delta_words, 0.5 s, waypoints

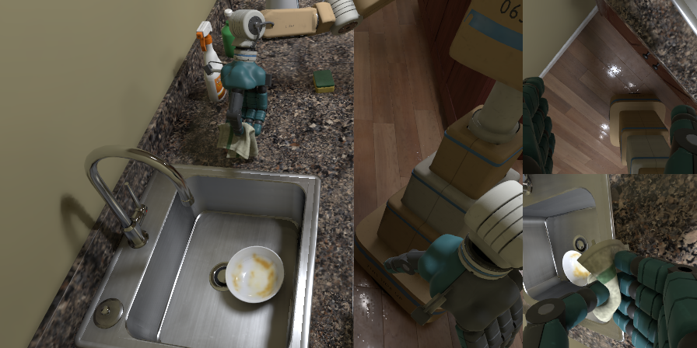R -112 656 723, -16 87 -47, 27 50 82, 4, tips 0 -14 177, 43 16 182, 14 16 182, -14 16 182, -43 16 182. L 253 613 200, 0 100 0, -58 0 82, 156, tips 0 97 180, 43 -93 183, 14 -93 183, -14 -93 183, -43 -93 183. Camera 1650, -6 77 64, 100 8 0

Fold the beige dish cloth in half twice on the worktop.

R right 1 down 9 away 3 tipaway 0 close 4t500513494i500495498m500495498r500495498l500495498 L right 0
